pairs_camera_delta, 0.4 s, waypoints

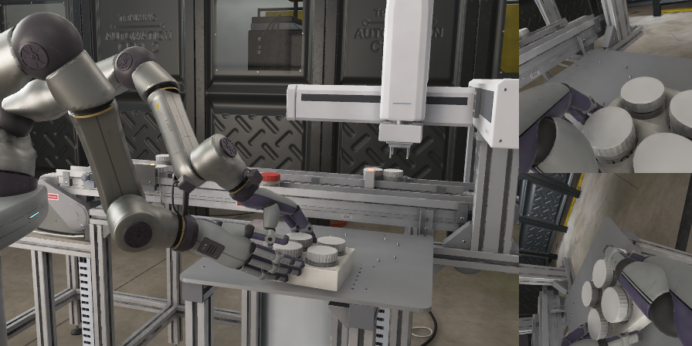R 0 98 977, 50 -22 84, 72 64 -26, 29, tips 61 114 81, 33 159 106, 6 161 121, -21 151 116. L 62 162 1066, 22 97 -7, -78 13 -62, 98, tips 9 3 137, 29 -119 136, 6 -104 138, -16 -100 134. Camera 378, 1 -98 -18

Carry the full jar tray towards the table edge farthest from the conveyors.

R: position x=-8 y=-6 z=-18 rotation rx=+3.0 ry=-2.8 rz=-1.9 grip=-5 index index_x=+0 index_y=+0 index_z=+0 middle middle_x=+0 middle_y=-9 middle_z=+7 ring ring_x=+1 ring_y=-5 ring_z=+4 | L: position x=-1 y=+5 z=+1 rotation rx=-0.2 ry=+1.0 rz=+0.6 grip=+7 thumb thumb_x=+8 thumb_y=+16 thumb_z=-5 index index_x=+0 index_y=-3 index_z=-2 middle middle_x=+0 middle_y=-17 middle_z=-4 ring ring_x=-2 ring_y=-22 ring_z=-4
